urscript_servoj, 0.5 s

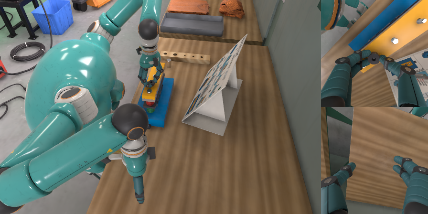R joints 127 130 -77 121 115 -110 -74, 285 -464 213, 0 -1 -100, -11 99 -1, 86, tips 0 -52 145, 12 51 147, -12 51 147. L joints 152 48 -92 120 -54 73 132, 312 -3 177, 1 0 -100, 81 58 0, 17, tips 0 18 145, 12 -16 146, -12 -16 146. Torso joints 405. Base. Camera 342 -755 784, 1 70 -71, 100 -2 -1
servoj([2.2233, 2.2657, -1.3463, 2.1141, 2.0009, -1.9218, -1.2858]) # right
rq_move(81) # right
set_thumb([0.000, -0.052, 0.145]) # right
set_index([0.012, 0.051, 0.147]) # right
set_middle([-0.012, 0.051, 0.147]) # right
servoj([2.6499, 0.8362, -1.5974, 2.1024, -0.9387, 1.2792, 2.3016]) # left
rq_move(221) # left
set_thumb([0.000, 0.018, 0.145]) # left
set_index([0.012, -0.016, 0.146]) # left
set_middle([-0.012, -0.016, 0.146]) # left
set_torso([0.405])
set_base([0.000, 0.000, 0.0000])

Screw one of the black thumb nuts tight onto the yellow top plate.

servoj([2.2212, 2.2648, -1.3501, 2.1152, 1.9991, -1.9181, -1.2858]) # right
rq_move(80) # right
servoj([2.4698, 0.8142, -1.3948, 2.0978, -1.0460, 1.4298, 1.2375]) # left
rq_move(251) # left
set_thumb([0.000, -0.013, 0.128]) # left
set_index([0.012, 0.011, 0.133]) # left
set_middle([-0.012, 0.008, 0.135]) # left
set_torso([0.406])
